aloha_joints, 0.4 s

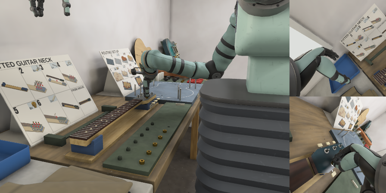R joints 20 24 -24 100 46 -140 143, 440 -283 63, 1 0 -100, 39 -92 0, 0, tips 12 36 102, 20 45 105, 5 49 106. L joints 77 75 -53 110 101 -95 82, 500 255 389, 0 0 -100, -100 0 0, 70, tips 12 2 105, 18 -80 105, 3 -81 105. Torso joints 384. Base. Camera 77 774 329, 32 -92 -24, -94 -33 0
[1.343, 1.310, -0.932, 1.916, 1.768, -1.656, 1.428, 0.87, 0.012, 0.002, 0.105, 0.018, -0.080, 0.105, 0.003, -0.081, 0.105, 0.353, 0.422, -0.427, 1.751, 0.803, -2.436, 2.490, 0.00, 0.012, 0.036, 0.102, 0.020, 0.045, 0.105, 0.005, 0.049, 0.106, 0.384, 0.000, 0.000, 0.000]

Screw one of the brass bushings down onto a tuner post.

[1.343, 1.309, -0.933, 1.914, 1.768, -1.657, 1.427, 0.87, 0.012, 0.002, 0.105, 0.017, -0.080, 0.105, 0.003, -0.081, 0.105, 0.354, 0.426, -0.437, 1.740, 0.799, -2.419, 2.489, 0.27, 0.013, 0.021, 0.105, 0.021, 0.057, 0.106, 0.006, 0.057, 0.105, 0.384, 0.000, 0.000, 0.000]
